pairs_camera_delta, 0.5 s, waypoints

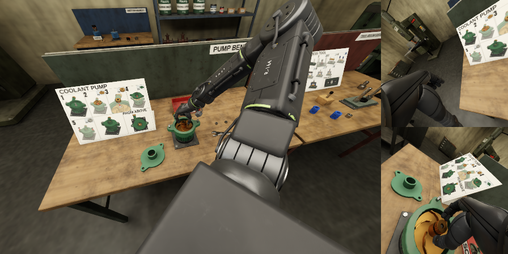R -37 -27 657, 0 67 74, -97 -19 18, 38, tips 12 13 104, 17 64 105, 6 64 105, -8 34 52, -18 34 47. L -476 107 298, 0 67 74, 83 42 -38, 81, tips 13 10 103, 18 -89 104, 3 -90 105, -11 -90 102, -24 -88 86. Base. Head -56 48. Camera 598, 0 -67 -74

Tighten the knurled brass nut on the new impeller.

R: position x=+1 y=+0 z=+0 rotation rx=+0.0 ry=-16.7 rz=-18.3 grip=+1 thumb thumb_x=+1 thumb_y=+0 thumb_z=+0 index index_x=+2 index_y=+1 index_z=+0 middle middle_x=+0 middle_y=+1 middle_z=+0 ring ring_x=+0 ring_y=+0 ring_z=+3 little little_x=+0 little_y=+0 little_z=+1 | L: position x=+0 y=+0 z=+0 | base forward=+0 left=+0 turn_left=+0.0 | head pan=+0.1 tilt=+0.0
